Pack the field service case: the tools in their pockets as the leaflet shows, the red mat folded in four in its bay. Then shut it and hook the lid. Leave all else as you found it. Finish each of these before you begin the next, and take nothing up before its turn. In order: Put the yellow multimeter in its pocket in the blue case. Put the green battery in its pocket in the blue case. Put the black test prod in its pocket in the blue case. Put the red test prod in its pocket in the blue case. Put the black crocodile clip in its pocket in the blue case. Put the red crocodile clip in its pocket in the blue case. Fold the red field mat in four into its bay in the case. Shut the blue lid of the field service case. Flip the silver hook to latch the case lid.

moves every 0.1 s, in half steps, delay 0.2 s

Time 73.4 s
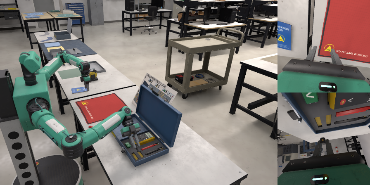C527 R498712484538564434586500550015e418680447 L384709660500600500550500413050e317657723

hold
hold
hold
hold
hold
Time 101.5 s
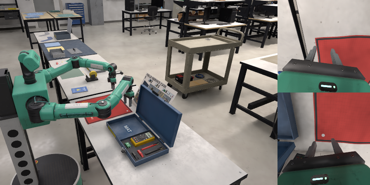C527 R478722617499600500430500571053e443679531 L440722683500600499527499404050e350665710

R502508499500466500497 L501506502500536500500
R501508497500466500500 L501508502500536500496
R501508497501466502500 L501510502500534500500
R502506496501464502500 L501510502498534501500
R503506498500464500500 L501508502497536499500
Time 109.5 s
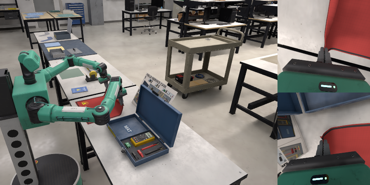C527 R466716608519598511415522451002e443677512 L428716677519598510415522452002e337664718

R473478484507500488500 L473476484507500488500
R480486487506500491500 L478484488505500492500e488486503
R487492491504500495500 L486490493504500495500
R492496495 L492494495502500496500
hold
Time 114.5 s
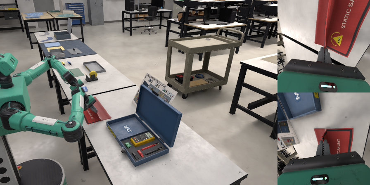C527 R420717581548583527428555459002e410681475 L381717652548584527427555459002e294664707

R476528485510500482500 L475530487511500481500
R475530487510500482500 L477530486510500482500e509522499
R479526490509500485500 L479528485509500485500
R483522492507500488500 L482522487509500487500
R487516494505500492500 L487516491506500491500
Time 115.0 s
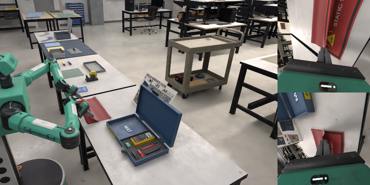C527 R414725578562570535439571465002e408688470 L374726648562571534438570465002e294670708

R490512495503500493500 L492510495503500493500
R493506497 L493506497
hold
hold
hold
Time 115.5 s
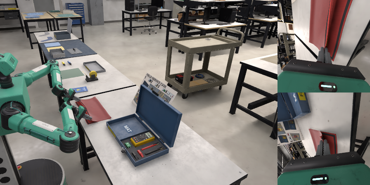C527 R411730576566564538444577468002e407693469 L371730646567564537444576468002e296674708

hold
hold
R499498498502500499500 L498498501
hold
hold
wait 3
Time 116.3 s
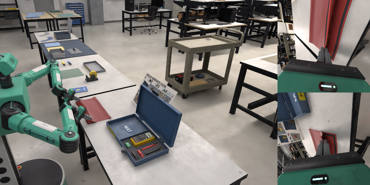C527 R411730576566564538444577468002e407693468 L371730646567565537444576468002e296674708

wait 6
R497496499500500500515 L499496498502500499514
R497496499500500500522 L499494498502500499522
R499494498 L497494499
R499492498499500498506 L497492499500500500506
R496490498 L496490498
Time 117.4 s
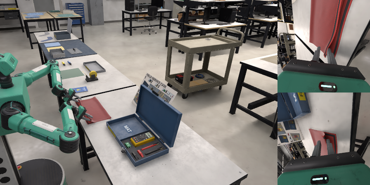C527 R411730576566564538444577468024e407693468 L371730646567564537444577469024e296674708

R492490498500500500500 L492486495
R487486494 L486484493
R482480490 L480480491
R476474485 L476476489
R473470484 L475476487
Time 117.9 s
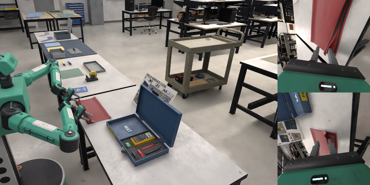C527 R410727575567564538444577468030e407692468 L370727646567564537444577469030e296673708

R471468485 L484482489
R474468486e503476501 L494490494
R483480492 Le503494498
R493492497
hold
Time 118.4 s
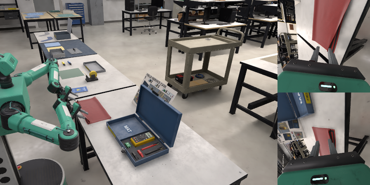C527 R403720572567564538444577468030e407687468 L365723643567564537444577469030e296671708

hold
hold
hold
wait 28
R503498501496492500500 L503498501494492502500
R507498503490484504500 L507498503489484502500
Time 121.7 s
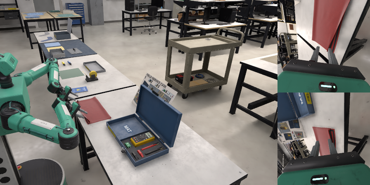C527 R402719571567564538444577468030e407686468 L366723643567564537444577469030e296670707

R510500505486478504500 L510498505486478504500
R513500506483472504500 L512500507483472506500
R513502506482470505500 L511502510482470505500
R512502504482470505500 L510502508482470505500
R509502504482470505500 L509500506482470505500
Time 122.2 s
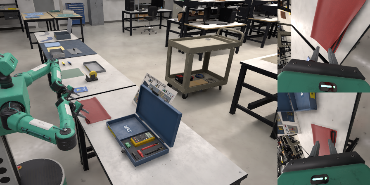C527 R405719573557571542450570449030e406683463 L368723645557571541449570449030e299671706

R510502505480470506500 L510498505482470505500
R509502506481470507500 L509500506480470506500e512500492
R509500506483470506500 L510500508480470506500
R507500503482470505500 L509498506482470505500
R507502503480468506500 L505500504482470505500
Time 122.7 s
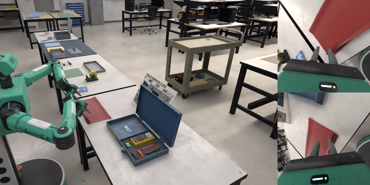C527 R409720574541581542465556425030e405679460 L371724647541581541464556425030e303672705

R507502503480468506500 L504502502482470505500
R507502503482470505500 L505502504480470506500
R506500501482470505500 L505502504480470506500
R504500500480470506503 L504502502482470505503
R503502501479470504500 L504502502483470506500
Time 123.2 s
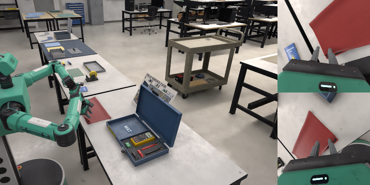C527 R411721575523591535489538408030e406675463 L374724648524591534488537408030e305675704

R501504502482470505492e509486525 L504502502483470506492
R501504502482470505500 L504506502482470505500
R503504501482470505494 L501508502480470506500
R503508501480470506500 L501508502480470506500
R503510501480470506497 L501508502482470505495
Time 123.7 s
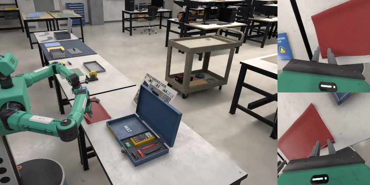C527 R412723575511597523516521404023e408672470 L375726649511597522514520403025e305678704

R503510501481470503500 L500508500482470505500
R501510502481472503500 L500508500482470505500
R499508503482474505500 L500508500483472504500
R499506503486476504500 L500508500485476502500e496508500
R498504501489482502500 L500506500488482503500
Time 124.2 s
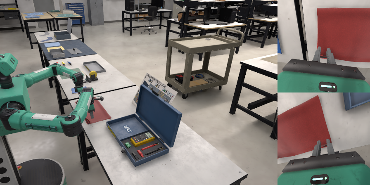C527 R413725576503600508539506408020e410672477 L375728649502600508538506408020e304681704

R499502498491488501503 L499502498492488503503
hold
R500498500 L497498499500498500495
R499498498500500500495 L497498499
hold
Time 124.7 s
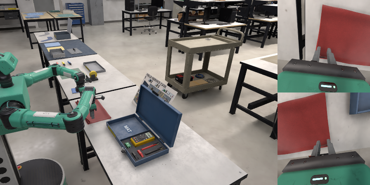C527 R413727576500600500550500413023e411670483 L376730649500600500549500413023e302683705

hold
hold
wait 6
R499514498 L490502495
R499528498 L480506491
R491526494 L476510489
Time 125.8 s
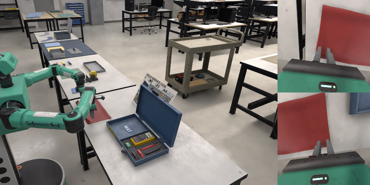C527 R414727576500600500550500413018e411670483 L375730649500600500549500413018e302683705

R484518489 L476514489
R480512487 L479512490
R481508489 L482506490
R481504489 L484504489
R482504490 L485504491
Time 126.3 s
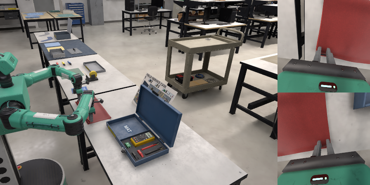C527 R411733574500600500550500413018e411673481 L370733646500600500549500413018e299685706

R485504491 L487504494
R488506493 L488504496
R492506495 L492504495
R494504499 L497504495
R497502499 L498502497
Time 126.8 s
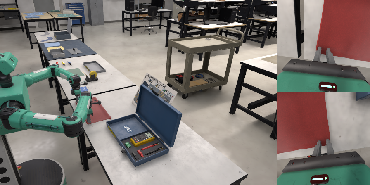C527 R407735572500600500550500413018e411674479 L366734645500600500549500413018e298685707

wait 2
R497498499 L499496498
R497488499 L499486498
R497476499 L499474498
R501460502 L500460500
R505454504 L504454502
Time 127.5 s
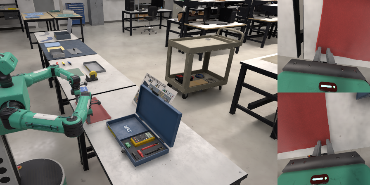C527 R407734572500600500550500413018e411674479 L366734644500600500549500413018e298685707

R505468504 L504468502
hold
hold
hold
hold
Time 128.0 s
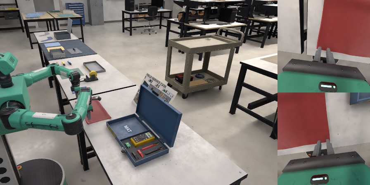C527 R408727573500600500550500413018e411671480 L367726645500600500549500413018e299682706

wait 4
R493500512500500500505 L523498499500500500505
R486500526500500500507 L552500500500500500506
R481498541e507494545 L577500501
R475496549500500500504 L588500501499500498505e559496470
R471496554 L589498495
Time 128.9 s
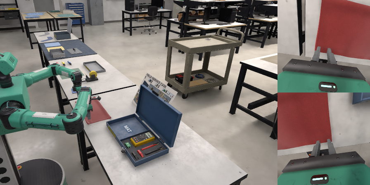C527 R406727575500600500550500413025e411671483 L373726645500600500549500413024e303682705

R468498554502500499505e507496560 L587498487502500499504
R469496551 L581496479e565496454
R469498548500500500504 L574498474501500497504
R470502550 L567500471
R474500552502500499504 L562496467499500498504
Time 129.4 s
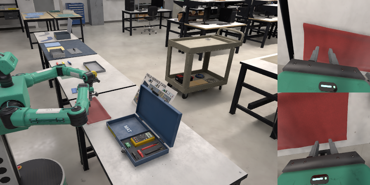C527 R399726590500600500550500413034e413669498 L397726643499600500549501413033e320680694

R476500548 L551496460
R478502543 L540498455
R477510538 L531506456
R479518535 L525514461502500499500
R484518527 L517518468
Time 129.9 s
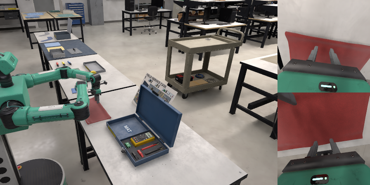C527 R392727603500600500550500413042e413670512 L412726633499600499549500413041e334680682

R489512516 L510516475
R493506507 L502508485
hold
hold
hold
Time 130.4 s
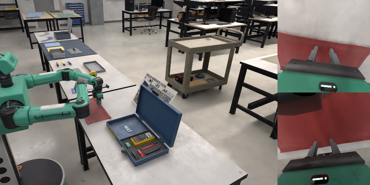C527 R389731609500600500550500413042e412672519 L417731626499600500549500413041e339682676

hold
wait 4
R499504498 L499504498
R499510498 L500510496
R500516496 L501518494
R501518494 L502520496
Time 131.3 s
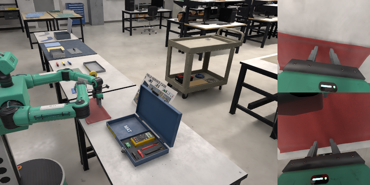C527 R389732609500600500550500413042e412672519 L417731626500600500549500413041e339682676

R500514496 L501516497
R499508498 L499510498
R499504498 L498504497
hold
L499502498
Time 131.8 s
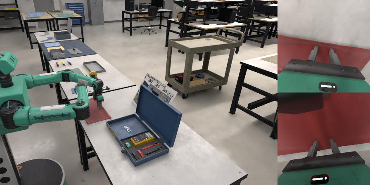C527 R389735609501600501550500413042e412674519 L418735625500600500549500413041e339684675

hold
R497504499500500500490 L499502498500500500490
R497504499500500500490 L499502498500500500490
R499504498498500501490
R499504498
R499504498500500500500
R499504498500500500490 L497502499500502500490
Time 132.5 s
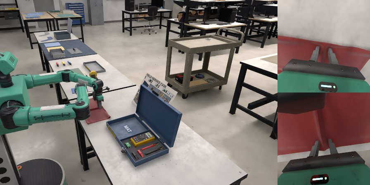C527 R389735609500600500550500413032e412674519 L418735625500600500550500413032e339684675

R499504498500500500490 L497502499500502500490
L497502499500500500503
hold
hold
R497504499500500500490 L497502499500500500490
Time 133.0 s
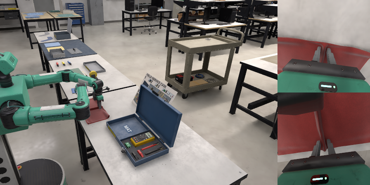C527 R389735609500600500550500413023e412675519 L418735625500600500549500413025e339684675

R497504499500500500490
hold
R499504498500500500503
R499504498500500500494 L499502498500500500493
hold
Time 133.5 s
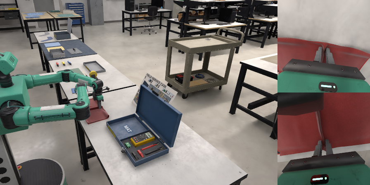C527 R389735609500600500550500413013e412675519 L418735625500600500549500413015e339684675

hold
R499504498500500500503
R499504498500500500495 L497502499500500500495
hold
hold
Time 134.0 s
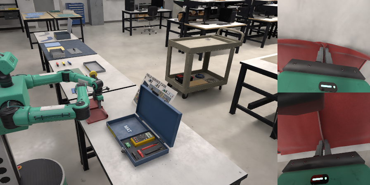C527 R389735609500600501550501413002e412675519 L418735625500600500549500413002e339684675

hold
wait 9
R498504497500500500514 L499502498500500500514
R498504497500500500507 L499502498500500500507
hold
hold
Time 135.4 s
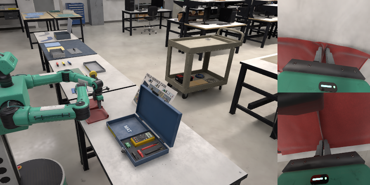C527 R389735609500600501550501413008e412675518 L418735625501600500549500413014e339684675

hold
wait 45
R499504498498500501508 L497502499500500500508
hold
hold
hold
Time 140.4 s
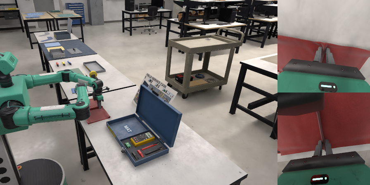C527 R389735609500600501550501413016e412675518 L418735625501600500549500413016e339684675

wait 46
R499504498499500498508 L498502501501500502508
hold
R499504498500500500500
hold
R497504499500500500508 L497502499500500500508
hold
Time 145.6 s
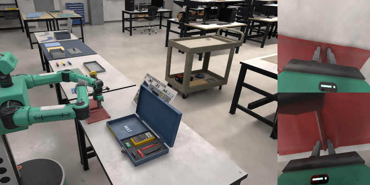C527 R389735609500600500550500413023e412675519 L418735625500600500549500413024e339684675

R499504498
hold
R499504498500500500509 L499502498500500500508
hold
hold
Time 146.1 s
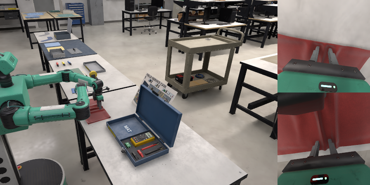C527 R389735609500600500550500413039e412675519 L418735625500600500549500413039e339684675

hold
R499504498500500500506 L497502499500500500506
hold
hold
hold
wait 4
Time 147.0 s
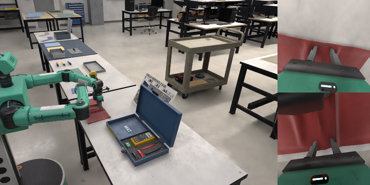C527 R389735609500600501550500413045e412675519 L418735625500600500549500413045e339684675

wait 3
R499488498 L499486498
R501472497 L500470496
R503464493 L501464490
R503466486 L503468482
R511476472503500501500e503486467 L509476473501500502500
R518486462504500502500 L517484463504500502500
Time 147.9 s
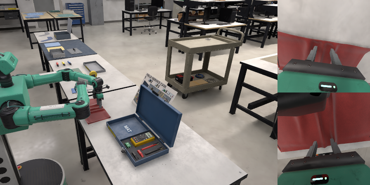C527 R390730608500600501550500413046e412672518 L418730623500600500549500413046e340682674

R525490451 L521490451504500502500
R529490446503500501500 L523490443503500501500
R531492440504500502500 L526496436503500501500
R530494436 L530498431504500502500
R530496436501500502500 L529500434
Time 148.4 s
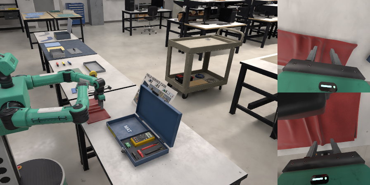C527 R396727596499600504550504413046e413670505 L424727611498600503549503413046e347680664

R528496440503500501500 L526500441503500501500
R527500445 L523502447
R529506448e492504446 L523504450
R525512458 L521508458
R521514465 L515512464
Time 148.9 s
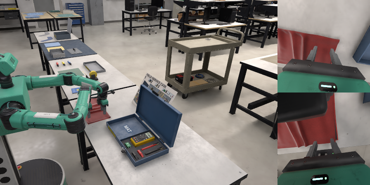C527 R405726579497600506550506413046e412672485 L432727594496600505549506413046e355678645

R514514474 L512510474
R508510483 L508504483
R502504492500500500500 L502500492
hold
hold
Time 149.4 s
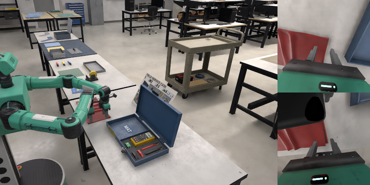C527 R410730571497600506550506413046e410674476 L436730586497600505549506413046e358679633

hold
hold
hold
R498498504 L496498500
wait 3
R497498499
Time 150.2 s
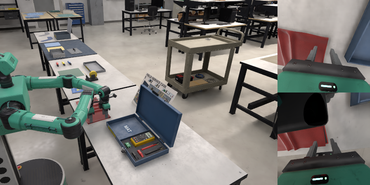C527 R410730572497600506550506413046e410674476 L436730586497600505549506413046e358679633

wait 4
R494500506500500500503 L496500505500500500504
R492504510500500500508 L494502509500500500503
R491508513 L489506512
R491510513 L489508512
R494512509 L491512508
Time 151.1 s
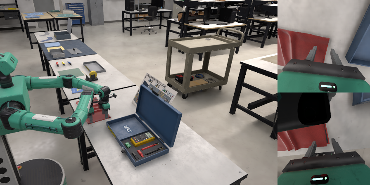C527 R409731573497600506550506414054e410674477 L435731587497600505549506413049e358679634

R495514503 L493514504
R497514499 L496514500
R497512499500500500505 L497510499
R498508501 L498508501
R498506501 L497504502
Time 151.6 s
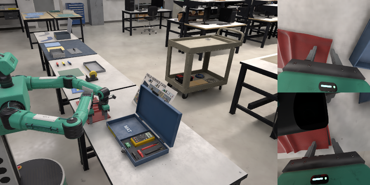C527 R408735574497600506550506413055e411677478 L434735589497600505549506413049e357681637

R497506499500500500497 L498502501
hold
hold
L498500501
hold
hold
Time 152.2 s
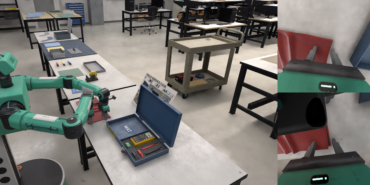C527 R408735574498600505550505413056e411677478 L434735589497600505549506413048e357682636

R498504501 L500500500
R499504498501500502495 L502500499
R500502496
R501502497503500501493 L500500500502500499503
R498502501 L498500501502500499503
R496502505501500502490 L496500505500500500488
R494502509501500502490 L494500509501500502500
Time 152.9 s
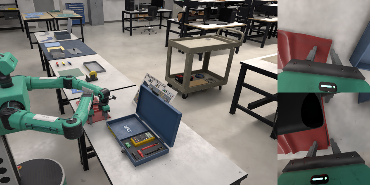C527 R409735573497600505550506413045e411677478 L434735589497600505549506413051e358682636

R491502513504500502494 L490500511503500501490
R490502514 L491500513504500502490
R490504514506498501490 L491498513504500502492
R491504513504498502490 L493498512
R491502513504500502491 L495500510503500501490
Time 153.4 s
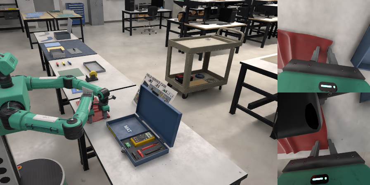C527 R408735575496600507549508413022e411677479 L434735590496600507549508413029e357681637

R491502513 L495498510503500501492
R492502510504500502496 L492498510503500501491
R491502508 L493500507501500502500
R493502504 L494500506
R495502503
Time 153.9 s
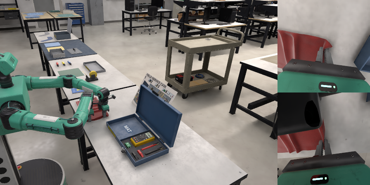C527 R407735577495599509549510414007e411678480 L432735593495599509549510413007e357681639

hold
R495502503500500500495 L497498502500500500495
hold
hold
hold
